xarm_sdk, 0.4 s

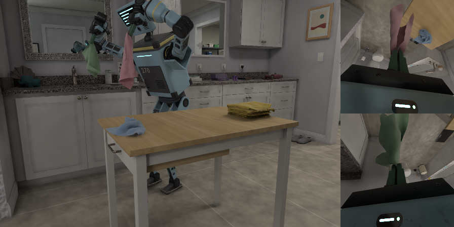R 457 -249 1233, 47 0 -88, -1 100 0, 3. L 459 232 1235, 47 0 -88, -1 100 0, 3. Base. Camera 1317 1384 1017, -71 -68 -18, -69 72 -1
right.set_servo_cartesian([457.3, -249.0, 1233.3, -179.9, 28.0, -179.6])
right.set_gripper_position(20)
left.set_servo_cartesian([459.1, 231.7, 1234.6, -180.0, 27.9, -179.5])
left.set_gripper_position(25)
base.move(0.0, 0.0, 0.0)

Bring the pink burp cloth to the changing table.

right.set_servo_cartesian([456.3, -249.1, 1233.3, -179.9, 28.1, -179.6])
right.set_gripper_position(23)
left.set_servo_cartesian([458.4, 231.4, 1234.9, -180.1, 27.9, -179.4])
left.set_gripper_position(34)
base.move(30.0, 11.6, 7.8)
